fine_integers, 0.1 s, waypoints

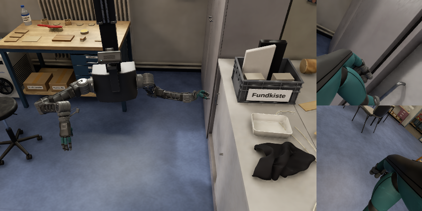R 581 -288 707, 0 0 -100, 100 0 0, 96, tips 15 -12 123, 21 106 124, 4 106 125, -13 107 122. L 15 777 509, 21 92 -35, 98 -22 1, 38, tips 15 -20 124, 21 -73 125, 4 -73 125, -12 -74 122. Base. Camera 1763 116 1887, -77 10 -63, 14 99 -2
58084,-28841,70730,-22214,-22214,2,9600,1493,-1201,12307,2112,10563,12425,394,10632,12533,-1255,10666,12163,1475,77706,50920,-16496,-13292,-11560,3828,1532,-2007,12418,2074,-7340,12522,435,-7329,12522,-1218,-7399,12154,0,0,0

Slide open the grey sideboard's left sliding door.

58085,-28819,70762,-22213,-22212,7,9600,1492,-1201,12307,2113,10562,12425,393,10631,12533,-1256,10666,12164,1497,77929,50820,-16495,-13292,-11561,3790,1545,-1995,12418,2080,-7388,12483,431,-7286,12526,-1221,-7473,12152,0,0,-2
